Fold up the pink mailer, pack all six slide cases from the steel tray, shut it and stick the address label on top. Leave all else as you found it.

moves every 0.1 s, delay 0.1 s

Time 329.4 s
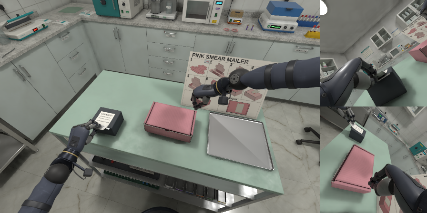C549 R543625358499600501415499552000t515548622i524549625m505548623r490543556l478542551e608533297 L428638338520558579486582444000t515456623i524445625m506445625r490460560l479460554e404619209 E500549

L500460498
L503452500m499507496l500499498
L508452501
L521462503t501487495r499499499l500499499
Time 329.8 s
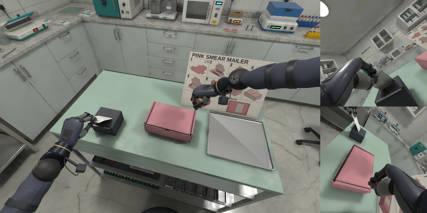C549 R543625358499600501415499552000t515548622i524549625m505548623r490543556l478542551e608533297 L428625337520558579486582444000t515456623i524445625m507446625r491459557l479460552e395614210 E500549

L536475505
L546485508e511517525
L550492510500501500500r500498499l500499500e518521528
L551496510e526524528
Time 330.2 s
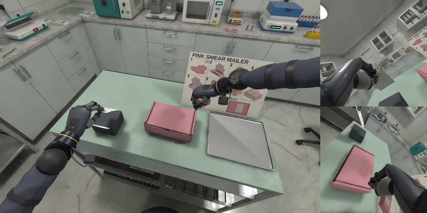C549 R543625358499600501415499552000t515548622i524549625m505548623r490543556l478542551e608533297 L443610340520558579486581444000t515456623i524445625m507445625r490458556l478459551e395616218 E500549

L550498509
L550499508501502499500
L551500508
L551502509500501500500
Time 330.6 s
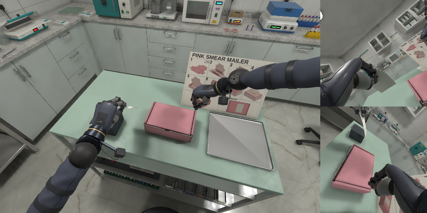C549 R543625358499600501415499552000t515548622i524549625m505548623r490543556l478542551e608533297 L462609343520558579486582444000t515456623i524445625m507445625r490457556l478458551e408626229 E500549

L550503510
L549504511500501500500e542511519
L549504512e542507518
L549505512500501500500e545505514
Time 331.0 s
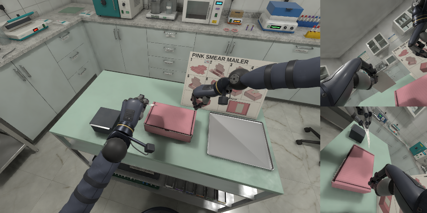C549 R543625358499600501415499552000t515548622i524549625m505548623r490543556l478542551e607533297 L484610348522558579485582444000t515456623i524445625m507446625r490457556l478458551e428633237 E500549

L548506510e546502509
L547506509500502500500e542500509
L547505510e532497516
L534503507e518497517
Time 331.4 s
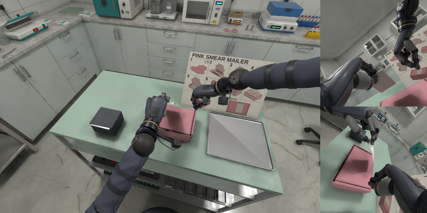C549 R543625358499600501415499552000t515548622i524549625m505548623r490543556l478542551e607533297 L508613354523558578484582444000t515456623i524445625m507446625r490457556l478458551e448634243 E500549

L514501503e506498509
hold
hold
hold
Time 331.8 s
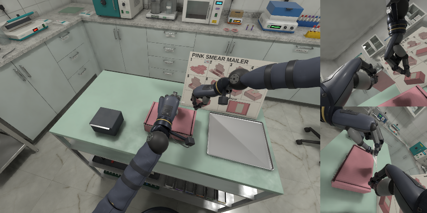C549 R543625358499600501415499552000t515548622i524549625m505548623r490543556l478542551e607533297 L517614355523558578484582444000t515456623i524445625m507446625r490457556l478458551e452633247 E500549

L500500500
L501502500t500488495m499507497
L501509500e496500500
L501516499e493501500
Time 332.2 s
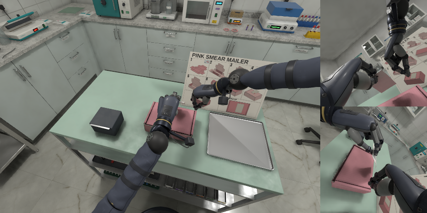C549 R543625358499600501415499552000t515548622i524549625m505548623r490543556l478542551e607533297 L517614355523558578484582445000t515456623i524445625m507446625r490457556l478458551e452633247 E500549

L501519499e492501500
L500519498e491501500
L499516494e489501498
R496501501 L498515490e487501496
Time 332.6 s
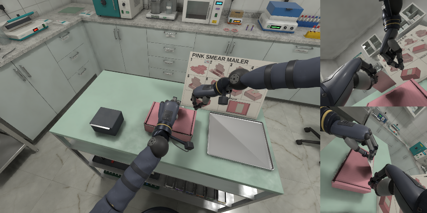C549 R543625358499600501415499552000t515548622i524549625m505548623r490543556l478542551e608533297 L518621355523558578484582445000t515456623i523445625m506446625r490457556l478458551e449634247 E500549

R478503507 L497515489e485500497
R459505514 L497515489e484500498
R451507518m499484490 L496515491e484500500
R454509518 L496516492e486500501
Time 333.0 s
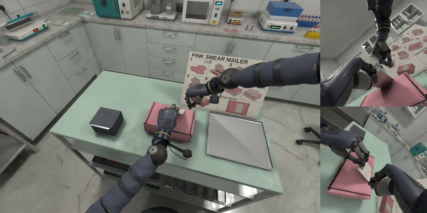C549 R534626361499600500415499552000t515548622i524549625m505548623r490543556l478542551e599533303 L516628351523558578484582445000t515456623i523445625m506446625r490457556l478458551e442634245 E500549

R470513511 L498516492e491500497
R486517505 L500514492
R497519502 L501508495
R501519500
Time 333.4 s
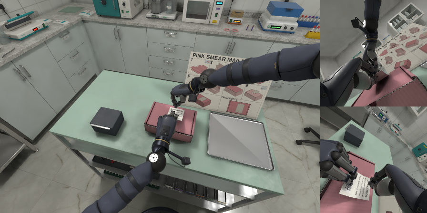C549 R521632366500600500415500552000t515548622i524549625m505548623r490543556l478542551e588537310 L516635347524558578484582445000t515456623i523445625m506446625r490457556l478458551e439634244 E500549

R501515500
R500510500
R500508500
R501507500
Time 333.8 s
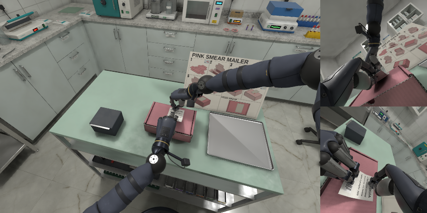C549 R520639366499600500415499552000t515548622i524549625m505548623r490543556l478542551e587542311 L516635347523558578484582444000t515456623i523445625m506446625r490457556l478458551e439634243 E500549

Rt506533479
hold
hold
L500500499t501492497i499505498m500505498
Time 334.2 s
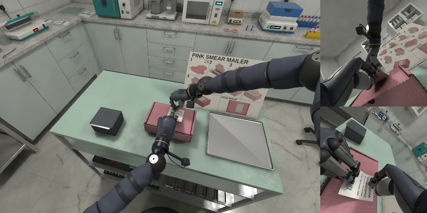C549 R520639367499600501415499552000t515548622i523548625m505548623r490543556l478542551e586543312 L516635347523558578484582445000t515456623i523445625m506445625r490457556l478458551e439634244 E500549

Rt506532479 L499499498t500498499i500501499m500502499
Rt506532480 L497499492t500501500i500499500m500499500
L496498485t500502500i500497500m500498500
L495497481t500502500i500496501m500496500
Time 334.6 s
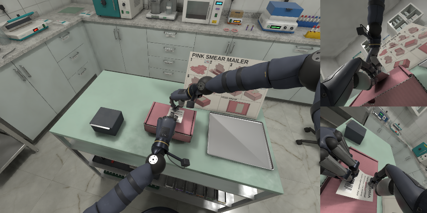C549 R520639367499600501415499552000t515548622i523548625m505548623r490543556l478542551e586543312 L515635346523558578484582444000t515458624i524445624m506445625r490457556l478458551e438634242 E500549

Rt506531480i495483491 L493495482t500504499i500495500m500495500
Ri495484491m499484490 L480490490496502502500t500510499i500493500m500493500r500501502l500500503e475497496
Ri495483491 L465485500492505503500t501512499i500495500r500502506l501502505e454491512
L455481507490507504500t501511500i500497501r500502504l501502506e438482528
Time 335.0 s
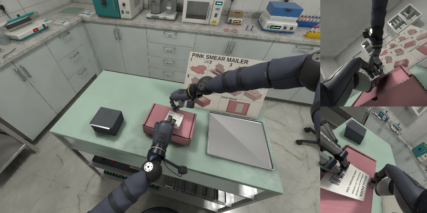C549 R520639367499600501415498552000t515548622i523548625m505548623r490543556l478542551e586543312 L510633340523560577482580443010t515464624i523439625m507439625r490457556l478458552e432634238 E500549

Rt506532480 L451480510489507505500t501507500r500501506e430471536
Rt506531480 L451480510488507505500m500499500r500501505e430461536
L451480510488507504500t500501501l500500502e433452532
L452480512488507504500t500499501r500500502
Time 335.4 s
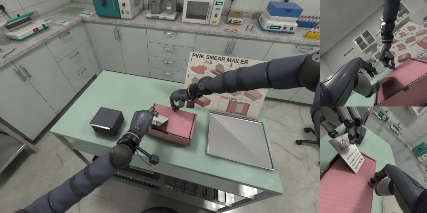C549 R520639367499600501415499552000t515548622i523548624m505548623r490543556l478542551e587543312 L493626342526571566473571435024t516475623i524436626m507436625r490459563l479460557e404622252 E500549

Ri495483491 L456481512489507504500t500498501
L473487508493505502500t499497500l500501501
L491496503t499497500
Lt499497500
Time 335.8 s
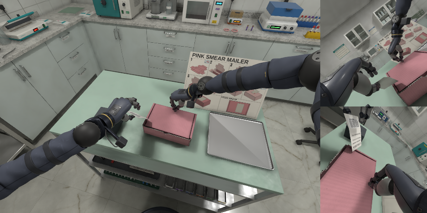C549 R520639367499600501415499552000t515548622i523547624m505548623r490543556l478542551e587543312 L473617345528582550461558428023t515474625i523436626m507435625r490460566l478460559e383600260 E500549

L501501501
Rt506531481 Lt500498500
hold
Rt506530481i495484491 L500501502
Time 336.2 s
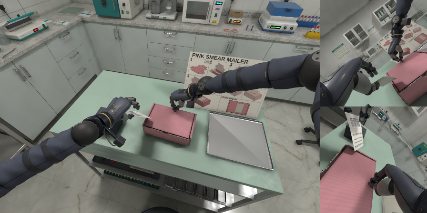C549 R520639367499600501415498552000t515548622i523548624m505548623r490543556l478542551e587543312 L472617345528582550461557428020t515471625i523436626m507435625r490460566l478461560e382600260 E500549

Rm499485491r500500501
hold
Rt506532480i495483491m499484490
hold
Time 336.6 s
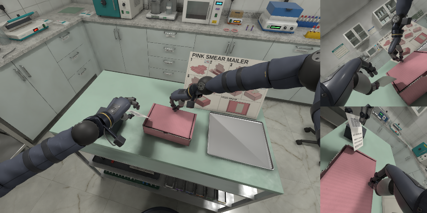C549 R520639367499600501415499552000t515549622i523548624m506548624r490543556l478542551e587543312 L472618346528582550461557428019t515470624i523436626m507435625r490460566l478461560e382600260 E500549

Rt506531480r500500499 Lt501500500
Rt506531481i495483491
hold
Rt506530481 Lt500501500
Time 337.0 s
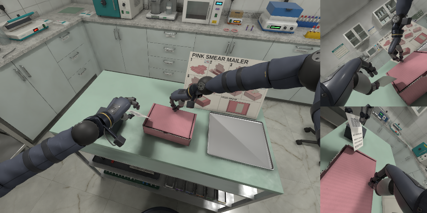C549 R520639367499600501415499552000t515549622i523548624m505548624r490543556l478542551e587543312 L472618346528582550461557428019t515470624i523436626m507435625r490460566l478461560e382600260 E500549

Rt505529482i495484492m499485491
hold
Ri495485492r500500501
Rt505527484i495486493m499486492l500499501
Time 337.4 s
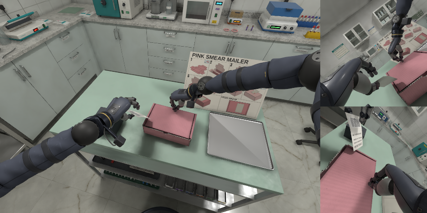C549 R520639367499600501415499552000t515549622i523548624m505548624r490543556l478542551e587543312 L472618346528582550461557428020t515471625i523436626m507435625r490460566l478461560e382600260 E500549

R501505499 L500501501
Rt504526485i495487493m499487492
Rt504524486i495489494
Rt504525486i495488494
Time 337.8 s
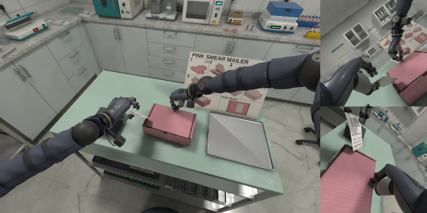C549 R520639367499600501415498553000t515549622i524547624m506548624r490543557l478541552e587543312 L472618346528582550461557428020t515471625i523436626m507435625r490460566l478461560e382600260 E500549

Rt506530481i496484491m499485490l501500500 Lt499500500
Rt507532479i497481490m499483489
Rt506532480i495482491m499484490
Rt506532479i495483491m499483489r500500499
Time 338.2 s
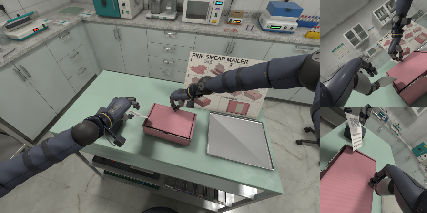C549 R520639367499600501415498553000t515550621i523547624m505548624r490543557l478541552e587543312 L472618346528582550461557428020t515471624i523436626m507435625r490460566l478461560e382600260 E500549

Rt506529482i495485492m499485491l500501499 Lt500499500
Rt505525485i496487493m499487492l500501500
hold
Rr500500501l500499501 Lt500500499
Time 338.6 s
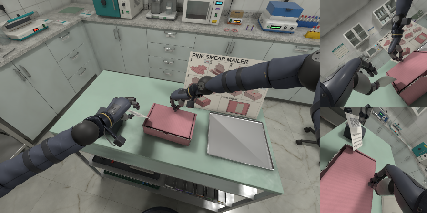C549 R520639367499600501415498553000t515550622i523547624m506548624r490543556l478542551e587543312 L472618346528582550461557428020t515470624i523436626m507435625r490460566l478461560e382600260 E500549

Rt505527484m499486491
Ri496485492
Rt505528483m499485491
Rt506530481i496484491m499484490r499500499 Lt500500501
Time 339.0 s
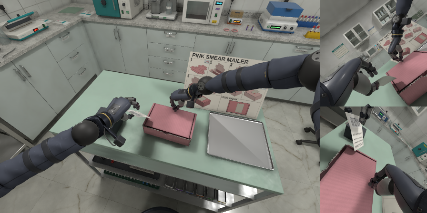C549 R520639367499600501415498553000t514550621i522547624m505548623r490543557l478541552e587543312 L472618346528582550461557428020t515470624i523436626m507435625r490460566l478461560e382600260 E500549

Ri495485492l501501499
Rt505528482m499485490 Lt501500501
Rt505528483m499485491
Rt505527483i495486492
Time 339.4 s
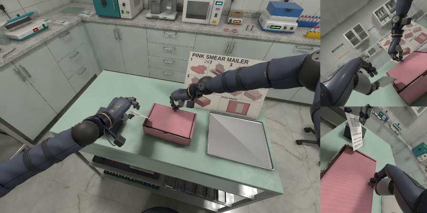C549 R520639367499600501415498553000t515550621i523547624m506548624r490543556l478542551e587543312 L472618346528582550461557428020t515471625i523436626m507435625r490460566l478461560e382600260 E500549

Ri495486493
hold
Rt505528483
Rt505526484i495487493m499486491 Lt500500499
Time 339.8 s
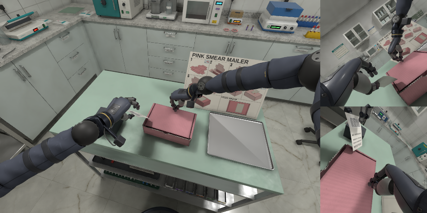C549 R520639367499600501415498553000t515550621i524546624m505548624r490543556l478542551e587543312 L472618346528582550461557428020t515471625i523436626m507435625r490460566l478461560e382600260 E500549

Rt504525485m499487492l500500501
hold
Rm499486492 Lt499501500
Rt504525485i495488494
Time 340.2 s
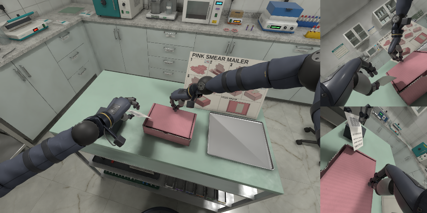C549 R520639367499600501415498553000t515550621i524546624m506548624r489543556l478542552e587543312 L472618346528582550461557428020t516471624i523436626m507435625r490460566l478461560e382600260 E500549

Rr500500501
hold
Rm499487492
hold
Rt504524486i495489494l501499500 Lt500500501
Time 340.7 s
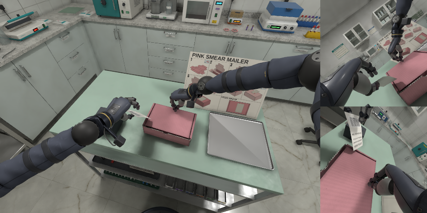C549 R520639367499600501415498553000t515550621i524546624m505548624r490543557l478542552e587543312 L472618346528582550461557428020t515471624i523436626m507435625r490460566l478461560e382600260 E500549

Rt503523487m499488493
Rm499488492
Rt504525485i495487493m499486491 Lt500499500
Rt505528482i495485492m499485490
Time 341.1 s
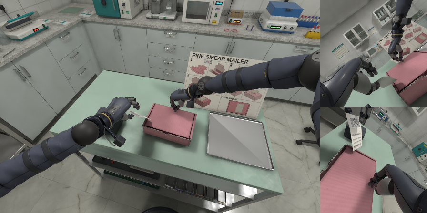C549 R520639367499600501415498553000t515551621i523547624m505548624r490543557l478541552e587543312 L472618346528582550461557428020t515471625i523436626m507435625r490460566l478461560e382600260 E500549

Rt506530481i495485492m499484490r500500499l500501499
Rt505529481
Rt505527483i495486493m499485491
Rt504524485i496487493m499486491 Lt500500499
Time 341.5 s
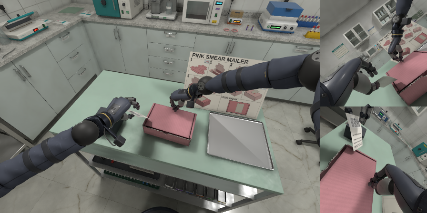C549 R520639367499600501415499553000t515552621i523547624m506548624r490543557l478542551e587543312 L472618346528582550461557428020t515471625i523436626m507435625r490460566l478461560e382600260 E500549

hold
Rt505525485i496487493
Rt505528482i495485492m499484490 Li500505500m500505500
Rt505528481i495484491 Lt500501500
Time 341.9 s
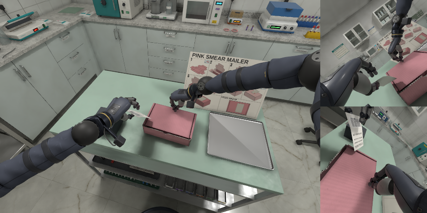C549 R520639367499600501415499552000t515551621i523547624m505548624r490543557l478542551e587543312 L472618346528582550461557428020t515471624i523436626m507435625r490460566l478461560e382600260 E500549

Rt505527482i495485492m499485490 Li500506500m500505500
Rt504525484i495487493m499485491 Li500506500m500505500
Rt505526484i495486493 Li500506500m500505500
Li500506500m500505500
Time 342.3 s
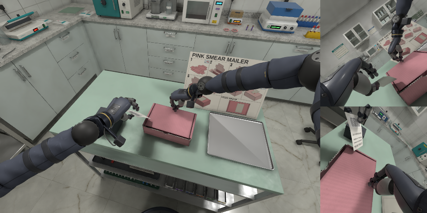C549 R520639367499600501415498553000t515552621i523546624m505548624r490543557l478542551e587543312 L472618346528582550461557428014t515471624i524443626m507442625r490460566l478461560e382600260 E500549

Rt504524485i495486493m499486491 Li500505500m500506500
Rt504521487i496488493m499488492 Lt500497500i500502499m500501499
Ri496488493l501499501 Lt501493499i499503498m499501498r500500498l501500498
Rt504524485i495487493m499486491 Lt501489498i499503498m499502498r500500497
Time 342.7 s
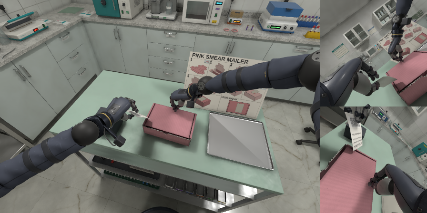C549 R520639367499600501415498553000t515552621i524546624m505548624r490543557l478542551e587543312 L472618346528582550461557428008t515471624i524449626m507448626r490460566l478461560e382600260 E500549

Rt505529480i494484491m498483489 Lt501491498r500500497l501499497
Rl500501499 Lt500493498i499503499m500504499r500500497
Li499504499m500504499r500500497l501500498
Rt505528481i494484492 Li499505499r500500497l500500498
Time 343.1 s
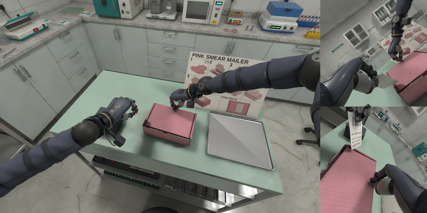C549 R520639367499600501415498553000t516553620i524546624m506548623r490543557l478541552e587543312 L472618346528582550461557428000t516463623i523451624m506449624r490460562l479460557e382600260 E500549

Rr500501499 Lt500494498r500500497l500500498
Rt504526483i495486492m499485490 Lt501493498i499505498m500503499l500500498
Rt504522486i495488493m499487492 Lt501492498r500499497l500499498
Rt504524485i495487493m499486491r500500501 Ll500499498
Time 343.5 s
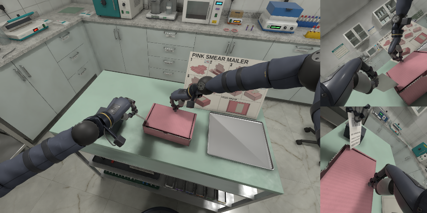C549 R520639367499600501415498553000t516553620i523546624m505548623r490543556l478542551e587543312 L472618346528582550461557428000t515464623i523453625m506451624r490460559l479460554e382600260 E500549

Rt505528481i494484491m499483489 Ll500499498
R501502498i494485492r500499500 L502497500501499500500m500504499r499499499
R502492497t505527482m499484490r500500499 L505488499505497498500i499505498l500499499
R505481495t505526482i494485492m499485490e508486495 L512481499508496496500
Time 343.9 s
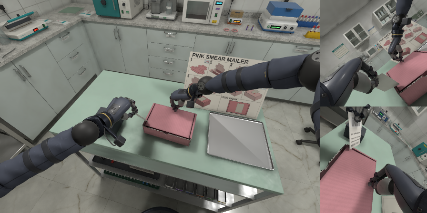C549 R520639367499600501415499553000t516554620i524546624m505547623r490543557l478542551e587543312 L472618346528582550461557428000t516463623i523452625m506451624r490459557l478459552e382601260 E500549

R514476492500501500500t504524484i495486492m499486491 L528487501509495496500t501491497r500498499
R525481485 L543497503509495497500
R533487480500502500500i495485492 L550503505509496497500e555541505
R537490478500502500500t505527482i495484492m499484490 L550503506508496497500e556534502
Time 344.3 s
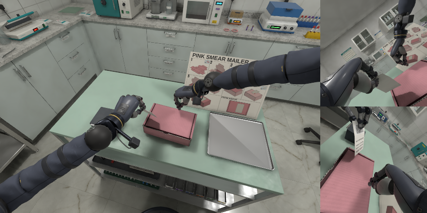C549 R526631363500600501415499553000t515554620i523547624m505547623r490543556l478542551e593535308 L484612347528573562470568433000t516464623i524453624m507451625r490457556l478458551e396614260 E500549

R537491477499502500500i495483491 L549505505508496496500m499504497e558530498
R533491478499502500500t505524484i495484492m499486491 L548506504508496496500e559526494
R519495486t504521487i496486493m499487492 L549505503508496497500e560521492
R506498496r500500501l500500501 L545504503507497497500e554514492
